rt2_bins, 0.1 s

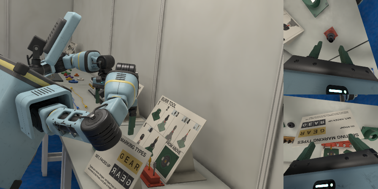R 300 -399 229, 0 0 -100, 0 100 0, 110. L 496 29 200, 0 0 -100, -40 92 0, 55. Camera -438 -1363 634, 63 74 -22, 77 -63 9

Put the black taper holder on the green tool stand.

0 128 128 128 128 128 128 0 131 130 118 128 128 132 127
